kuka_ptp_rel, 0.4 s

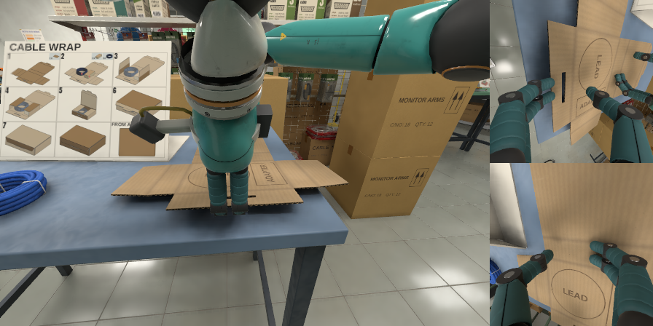R joints 69 43 -48 64 -96 75 -42, 610 -174 892, 15 36 -92, -31 -87 -39, 55, tips 0 -36 146, 12 36 147, -12 35 146. L joints 95 20 -83 105 -126 79 90, 412 -116 919, 47 -17 -87, 81 -30 50, 47, tips 0 31 146, 12 -33 147, -12 -33 147. Torso joints 482. Base. Head -25 27. Camera 189 -38 1067, 81 -38 -45, -42 -91 0

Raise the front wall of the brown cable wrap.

R: PTP_REL {A1 0.01, A2 -0.03, A3 0.00, A4 -0.10, A5 0.02, A6 0.00, A7 -0.07}
R: GRIP(64.5)
L: PTP_REL {A1 3.90, A2 0.76, A3 4.90, A4 -3.94, A5 8.28, A6 1.54, A7 -6.20}
L: GRIP(31.8)
L: SET_index({index_x 0.0, index_y 1.6, index_z -0.1})
L: SET_middle({middle_x 0.0, middle_y 1.6, middle_z -0.1})
